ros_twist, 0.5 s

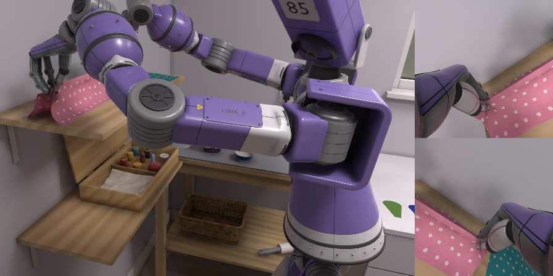R 635 -73 445, 14 0 -99, 99 2 14, 0, tips 15 39 125, 22 52 126, 4 47 126, -12 47 122. L 628 137 446, 14 0 -99, -99 -2 -14, 0, tips 14 -41 124, 22 -50 126, 3 -49 126, -13 -47 121. Base. Camera 93 818 676, 20 -90 -40, -97 -24 6

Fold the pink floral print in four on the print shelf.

right_twist: {linear: {x: 0.042, y: -0.005, z: 0.079}, angular: {x: 0.01, y: -0.27, z: 0.00}}
right_gripper: {position: 0.000}
right_thumb: {thumb_x: 0.000, thumb_y: 0.000, thumb_z: 0.000}
right_index: {index_x: 0.000, index_y: 0.000, index_z: 0.000}
right_middle: {middle_x: 0.000, middle_y: 0.000, middle_z: 0.000}
right_ring: {ring_x: 0.000, ring_y: 0.000, ring_z: 0.000}
left_twist: {linear: {x: 0.052, y: 0.000, z: 0.078}, angular: {x: 0.00, y: -0.25, z: -0.02}}
left_gripper: {position: 0.000}
left_thumb: {thumb_x: 0.000, thumb_y: 0.000, thumb_z: 0.000}
left_index: {index_x: 0.000, index_y: 0.000, index_z: 0.000}
left_middle: {middle_x: 0.000, middle_y: 0.000, middle_z: 0.000}
left_ring: {ring_x: 0.000, ring_y: 0.000, ring_z: 0.000}
cmd_vel: {linear: {x: 0.000, y: 0.000}, angular: {z: 0.000}}
